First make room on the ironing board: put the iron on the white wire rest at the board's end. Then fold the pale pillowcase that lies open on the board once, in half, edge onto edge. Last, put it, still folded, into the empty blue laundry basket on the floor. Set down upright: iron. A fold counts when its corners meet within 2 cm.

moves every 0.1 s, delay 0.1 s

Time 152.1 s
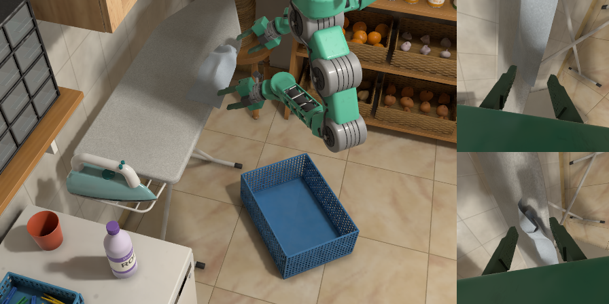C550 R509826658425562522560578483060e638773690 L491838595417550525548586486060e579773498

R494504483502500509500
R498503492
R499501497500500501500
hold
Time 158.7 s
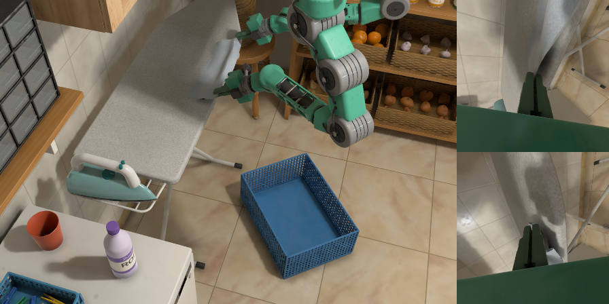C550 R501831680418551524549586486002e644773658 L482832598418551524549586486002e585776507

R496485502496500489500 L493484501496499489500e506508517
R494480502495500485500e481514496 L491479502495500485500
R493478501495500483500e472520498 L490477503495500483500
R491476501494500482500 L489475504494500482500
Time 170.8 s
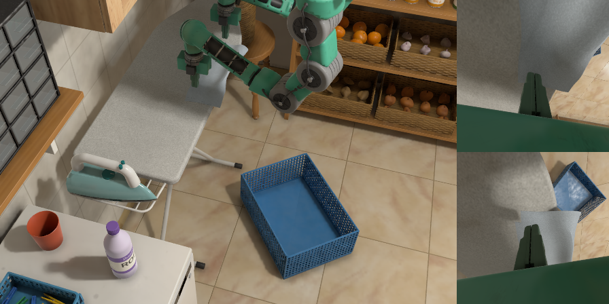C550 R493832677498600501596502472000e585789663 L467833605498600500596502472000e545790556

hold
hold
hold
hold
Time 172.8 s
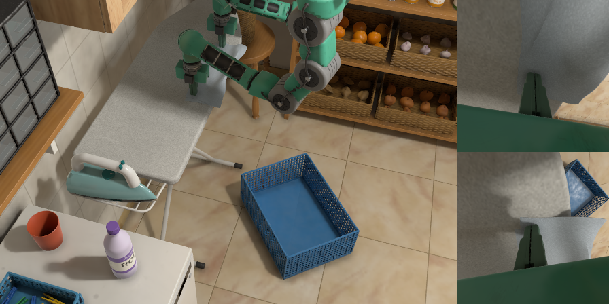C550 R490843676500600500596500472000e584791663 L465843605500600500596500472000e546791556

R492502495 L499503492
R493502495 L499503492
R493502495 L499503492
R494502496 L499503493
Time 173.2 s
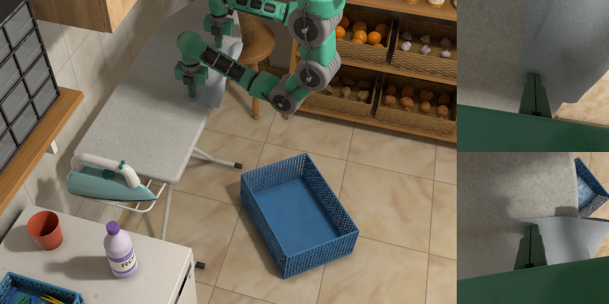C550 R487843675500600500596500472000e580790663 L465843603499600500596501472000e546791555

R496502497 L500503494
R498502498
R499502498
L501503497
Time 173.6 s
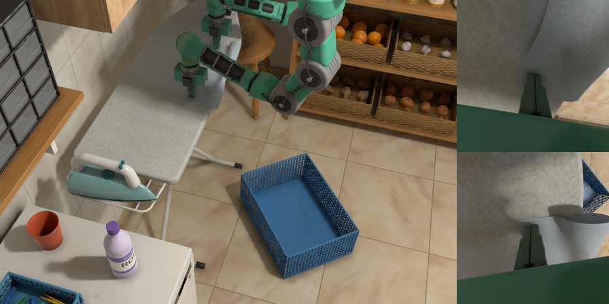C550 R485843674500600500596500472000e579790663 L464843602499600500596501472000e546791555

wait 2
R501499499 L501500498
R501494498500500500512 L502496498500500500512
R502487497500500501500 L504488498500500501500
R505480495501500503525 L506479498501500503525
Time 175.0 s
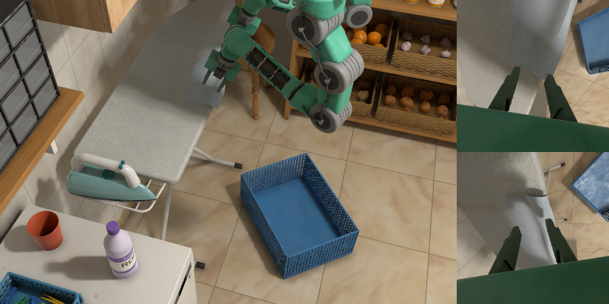C550 R501823661460591512587542475050e614788665 L483824596459591511587542474050e576789533

R520507493507500523500 L520506494508500523500
R516511494507500523506 L516511495508500523505
R511516496506500521500 L511517497507500521500
R506521497506499519500 L506521499506501519500
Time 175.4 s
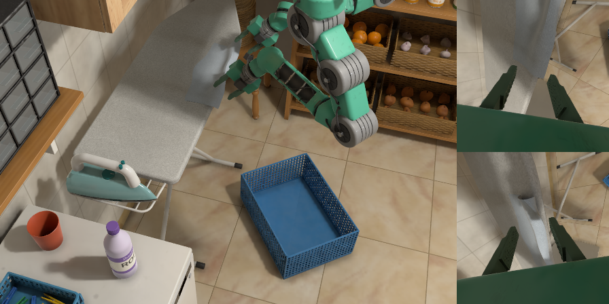C550 R509826658433571520568570480060e637776682 L491827594432571519568570480060e588777507

R502522499505500516500 L503522500505501516500
R501521499504500513500 L501522500505500513500
R500515499502500510500 L500516500504500509500
R500510500501500506500 L500510501502500506500
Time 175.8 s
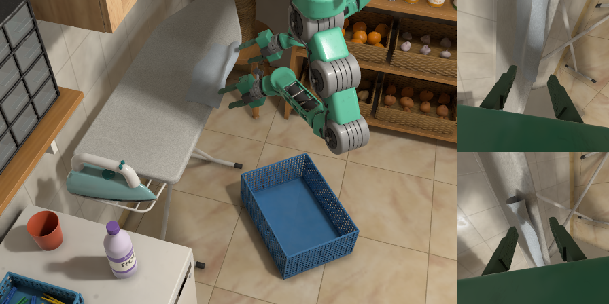C550 R510835657419553524551584485060e635773695 L492835594419553524551585485060e580773496

R500505500501500503500
hold
hold
hold
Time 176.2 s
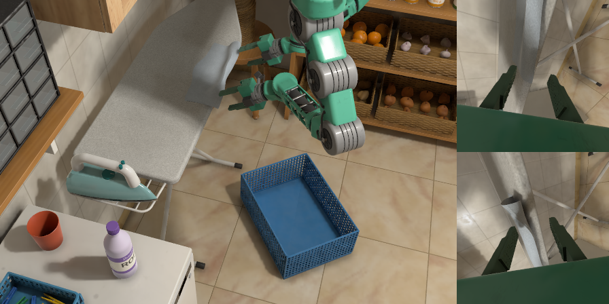C550 R510837657417550524548587486060e633774697 L492837594417550524548587486060e577774496

hold
R499498502500500500490e502494496 L499501500e501495502
R498496503500500500485 L498501500
R496493505 L496501501
R494492507 L494502502
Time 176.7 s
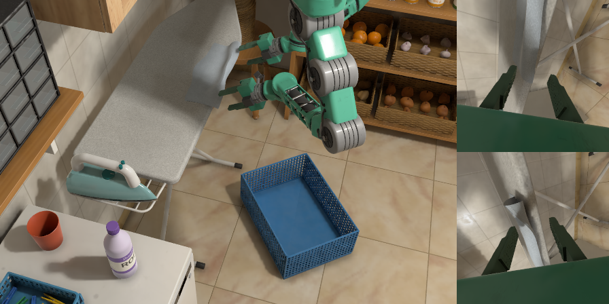C550 R510836658417550524548587486060e634772696 L492837594417550524548587486060e578772497

R491491509 L492501503
R488494509 L490502504
R485499508 L488503504
R485503507 L487503504
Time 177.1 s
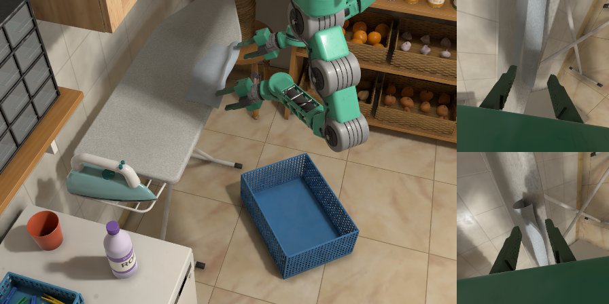C550 R506833661417550524548587486045e638773689 L489838595417550524548587486060e581774500

R487505505 L489503504
R488505504 L491502504
R491505503 L493502502
R494502502 L496501501
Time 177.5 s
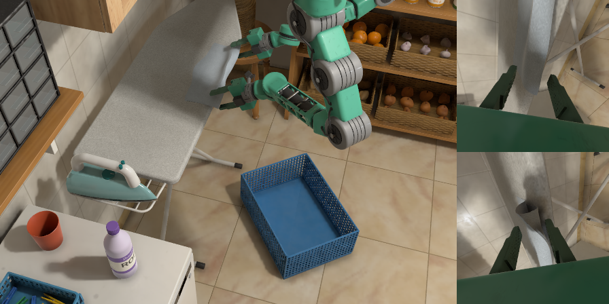C550 R500835663417550524548587486045e637776681 L484839597417550524548587486060e584777506

L498500500
hold
hold
hold
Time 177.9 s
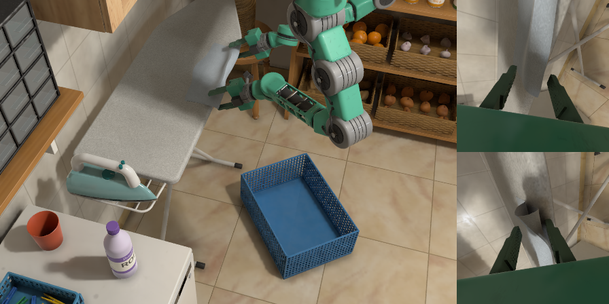C550 R499835664417550524548587486045e637777680 L483839597417550524548586486060e584778507

R499500501500500500460 L500500501500500500460
R499500501500500500460 L500500501500500500460
R499500501500500500460 L499500501500500500460
L499500500
L500500500500500500460
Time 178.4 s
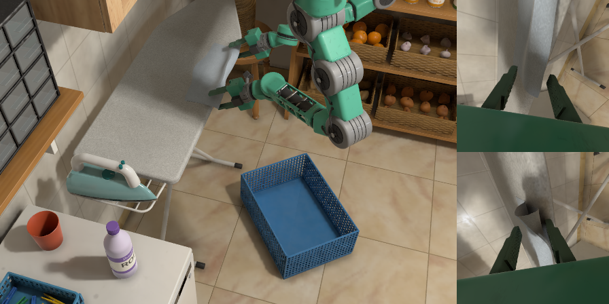C550 R499835664417550524548586486045e637777679 L483839597417550524548586486054e584778507

R498499501501500501460 L500500500500500500460
L500500500500500500463
R500501500500500500500 L500500500
R500500500
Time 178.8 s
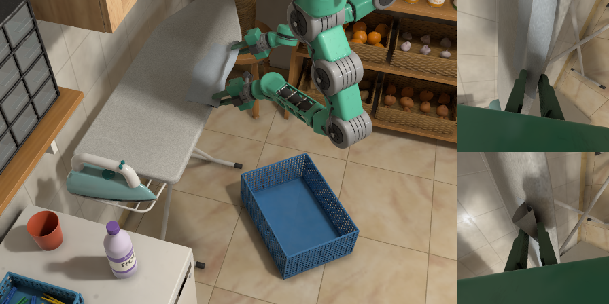C550 R499835664417550524548587486018e637777679 L482839597417550524548586486023e584778507

hold
hold
hold
R501499500500500499500 L500500500500500499500
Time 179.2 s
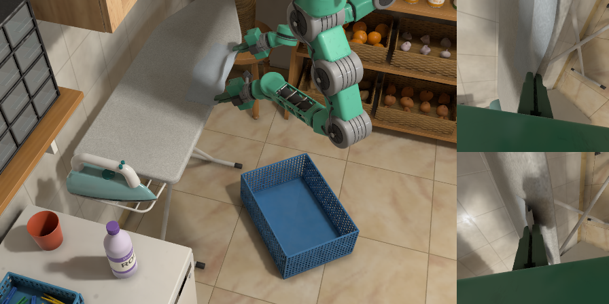C550 R499835664417550524548587486002e637777679 L482839597417550524548587486002e584778507

R501498500499500497500 L500498500499500497500
R500495500498500493500 L499494500498500493500
R499493500497500489500 L497489500497500489500
R499490500495501486500 L496485501496500486500
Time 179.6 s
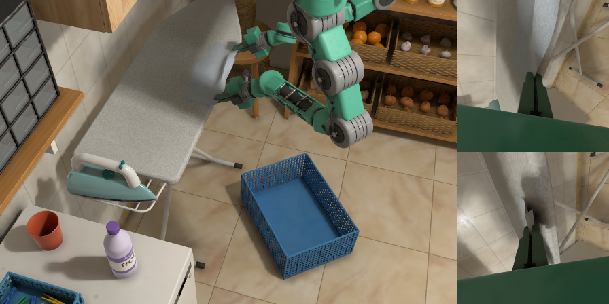C550 R499835664418553524551585485002e637777678 L482839597418553524551585485002e585778508

R500488500494500483500 L497483502494500483500
R500485499494500481500 L498481502494500482500
R501485499494500481500 L498480502494500481500
R505483497494500481500 L503479500493500481500
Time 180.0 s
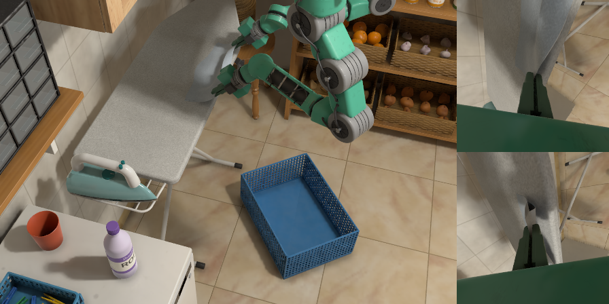C550 R499829664434573520570568479002e633779672 L481831598434573519570569480002e587780516

R513479496494500480500 L510475498493500480500
R521473493494500480500 L520471494494500480500
R530468490494500480500 L529466490494500480500
R534467489495500481500 L534466489493500482500
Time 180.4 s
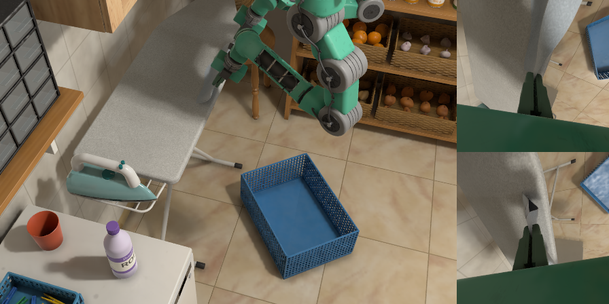C550 R504820662457589512586545475002e623783667 L485821597457589513586545475002e581785527

R534469490495500483500 L533469489493499484500
R526475492496501487500 L526476491495499487500
R518483495497501491500 L518483494497499490500
R511491497499500494500 L510490496498499494500
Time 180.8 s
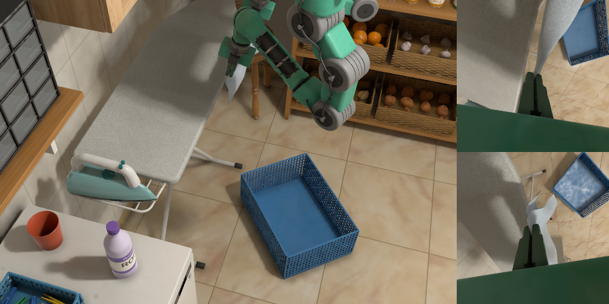C550 R516808658476597506593525473002e618781666 L497809594476597507593525472002e577783531

L504497498
R501500500
hold
hold
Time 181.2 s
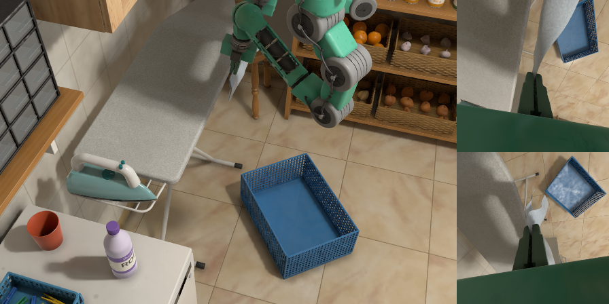C550 R520805657483598505595518473002e616780666 L501805592483598505595517473002e576782532

L500500500
hold
hold
hold
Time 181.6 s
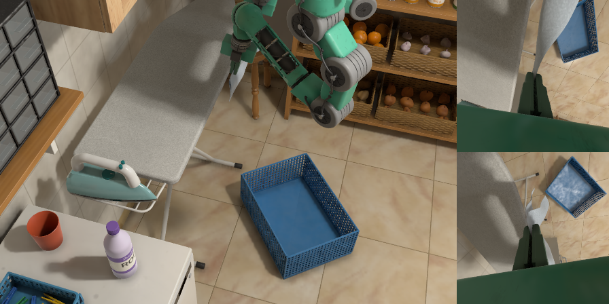C550 R520805657483598505595518473002e616780666 L501805592483598505595517473002e576782532

hold
hold
hold
hold
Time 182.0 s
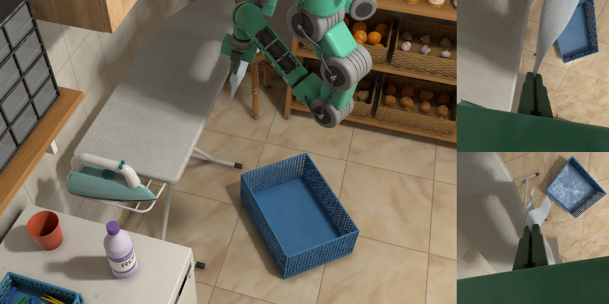C550 R520805657483598505595518473002e616780666 L501805592483598505595518473002e576782532

hold
hold
hold
hold
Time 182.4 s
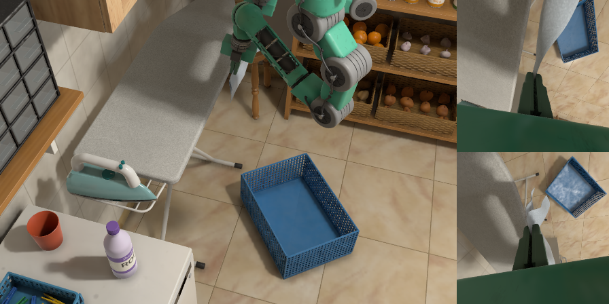C550 R520805657483598505595518473002e616780666 L501805592483598505595518473002e576782532

hold
hold
hold
hold
B499500502
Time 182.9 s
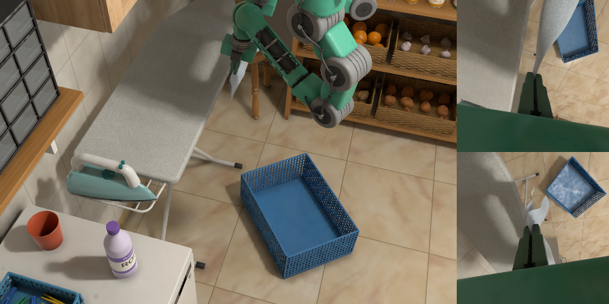C550 R520805657483598505595518473002e616780666 L501805592483598505595518473002e576782532

B496499509
B492497521
B487495534
B482494547
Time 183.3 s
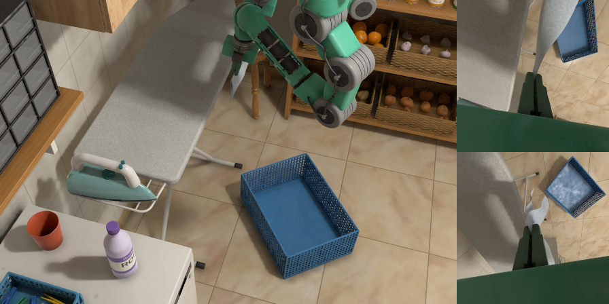C550 R520805655483598505595518475002e616780667 L503805590483598504595518475002e579782532

B478492557
B475490565
B473489571
B472488575
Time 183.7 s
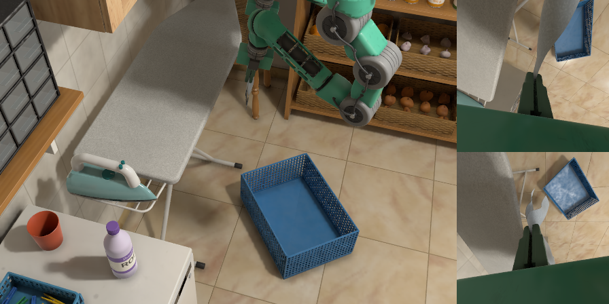C550 R521805648483598502598518489002e615780674 L514805582483598502598518488002e601782535

B471488578
B471488577
B471489575
B473489570
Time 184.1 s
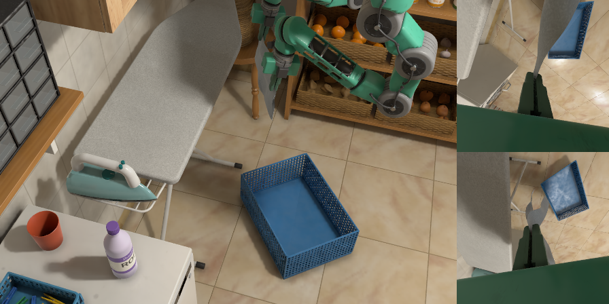C550 R526805638483598498598517511002e612780684 L534805571483598498598518511002e629782545

B476490563
B480492554
B483494545
B487495533
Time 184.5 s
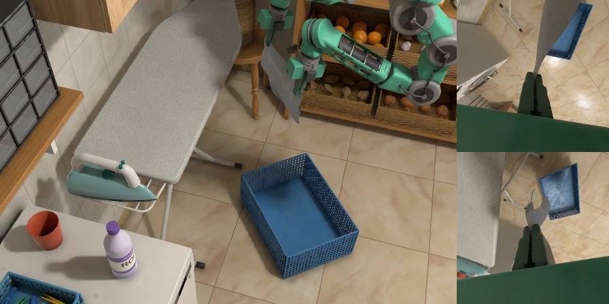C550 R533805629483598495593517532002e607780692 L555805566483598495593518532002e651782558

B492497520
hold
hold
hold
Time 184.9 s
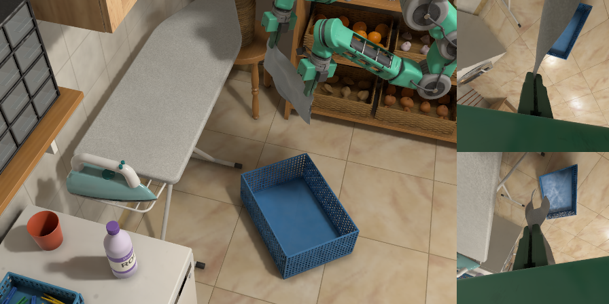C550 R536805627484598493591518538002e605780694 L562805565484598493591518538002e658782564

hold
hold
hold
hold
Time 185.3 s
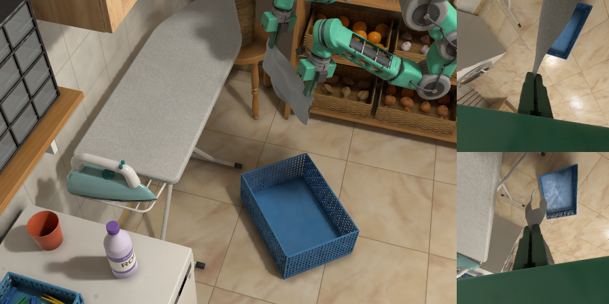C550 R535805627484598493591518538002e605780694 L561805565484598493591517538002e658782564

hold
hold
hold
hold
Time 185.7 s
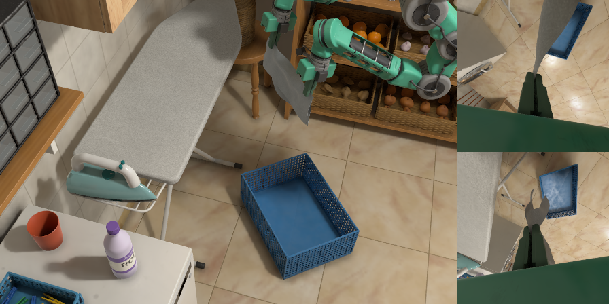C550 R535805627484598493591518538002e605780694 L561805565484598493591517538002e658782564

hold
hold
hold
hold
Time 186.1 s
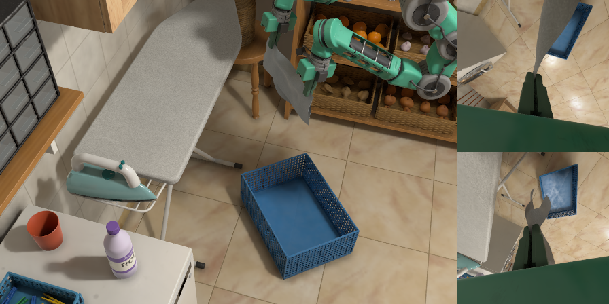C550 R535805627484598493591518538002e605780694 L561805565484598493591517538002e658782564

hold
hold
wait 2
R500502500 L500503500
R500506500e500506500 L500506500e500506500
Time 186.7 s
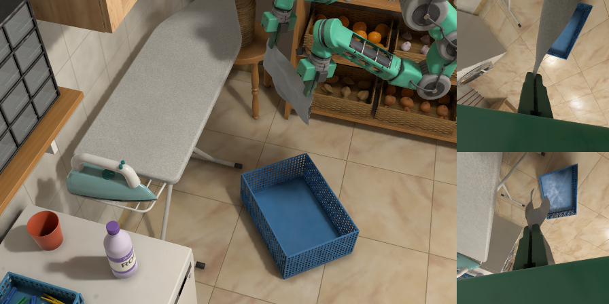C550 R535805627484598493591518538002e605780694 L561805565484598493591517538002e658782564

R500510500e500511500 L500510500e499511500
R500513500e500515500 L500513500e499514500
R500516500e500516500 L500515500e500516500
R500520500e500519500 L500519500e500519500
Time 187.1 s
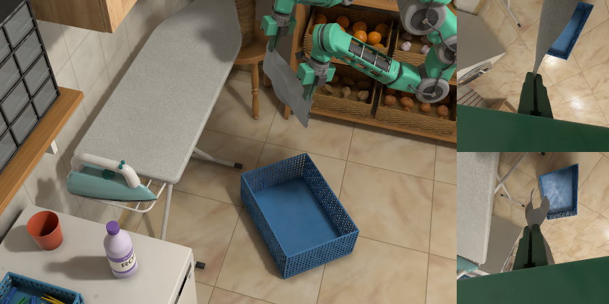C550 R535810626484598493591518538002e605783694 L562810565484598493591517538002e658786564

R500522500e501521501 L500522500e500521500
R500525500e501522501 L500525500e501522500
R500527500e501523501 L500527500e502523500
R500525500e501524501 L500525500e501523500
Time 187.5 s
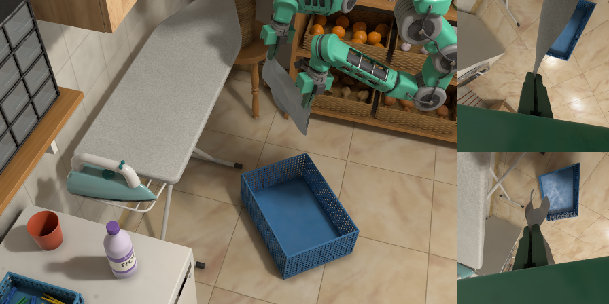C550 R535820626484598493591518538002e605792694 L561820565484598493591517538002e658794564

R500523500e500523500 L500523500e500523500
R500522500e500523500 L500522500e499523500
R500523500e500523500 L500523500e500523500
R500523500e500523500 L500523500e500523500
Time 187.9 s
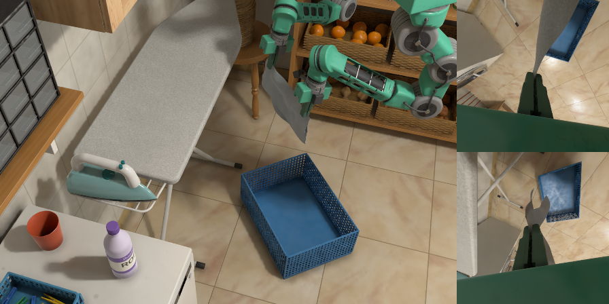C550 R535830626484598493591518538002e606802695 L561830565484598493591517538002e658804564

R500522500e500523500 L500522500e500523500
R500522500e500523500 L500522500e499523500
R500523500e500523500 L500523500e500524500
R500523500e500523500 L500523500e500523500
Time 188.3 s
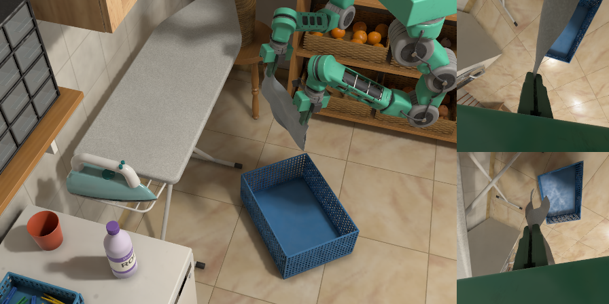C550 R535840626484598493591518538002e606812695 L561840565484598493591517538002e658814564

R500523500e500523500 L500523500e500522500
R500522500e500523500 L500522500e500522500
R500522500e500522500 L500522500e500523500
R500521500e500522500 L500521500e500522500
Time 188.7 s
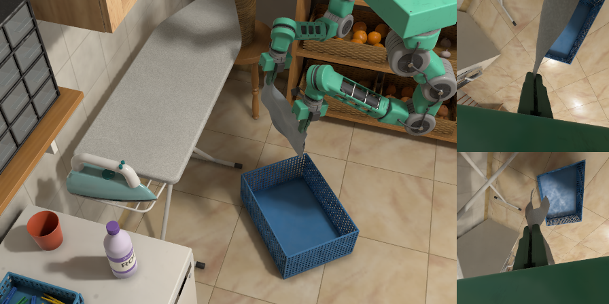C550 R535849626484598493591518538002e606822695 L561850565484598493591517538002e658824564

R500523500e500522500 L500523500e500522500
R500522500e500522500 L500522500e500522500
R500522500e500522500 L500522500e500522500
R500520500e500522500 L500521500e500522500
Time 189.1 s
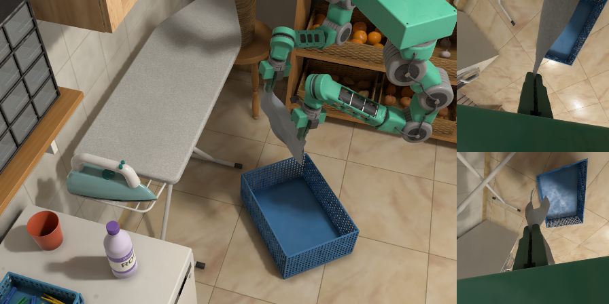C550 R535859626484598493591518538002e606831695 L561859565484598493591517538002e658833564

R500521500e500522500 L500522500e500522500
R500522500e500522500 L500522500e500522500
R500523500e500522500 L500523500e500522500
R500523500e500522500 L500522500e500522500
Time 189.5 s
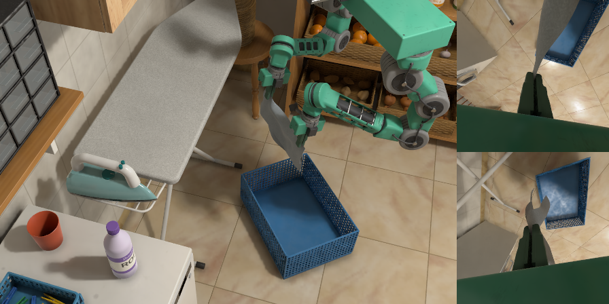C550 R535868626484598493591518538002e606840695 L561869565484598493591517538002e658843564

R500522500e500522500 L500521500e500522500
R500522500e500522500 L500522500e500523500
R500522500e500522500 L500523500e500523500
R500522500e500522500 L500522500e500522500
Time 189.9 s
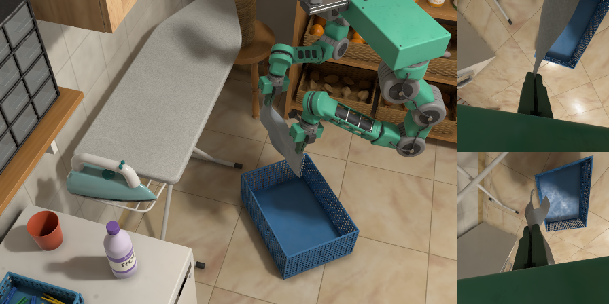C550 R535877626484598493591518538002e606850695 L561877565484598493591517538002e658852564

R500522500e500522500 L500522500e500522500
R500520500e500522500 L500521500e500521500
R500521500e500522500 L500521500e500521500
R500521500e500521500 L500521500e500521500
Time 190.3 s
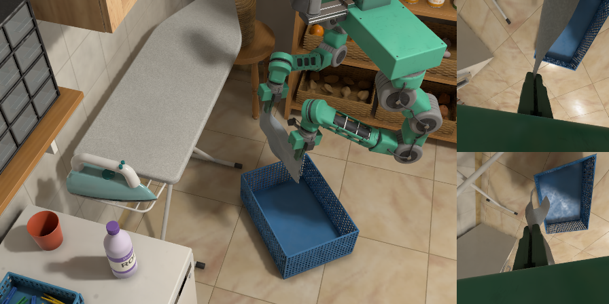C550 R535887626484598493591518538002e606859695 L561887565484598493591517538002e658862564

R500522500e500521500 L500521500e500522500
R500520500e500521500 L500519500e499521500
R500517500e499520499 L500517500e499520500
R500513500e499518499 L500514500e498518500
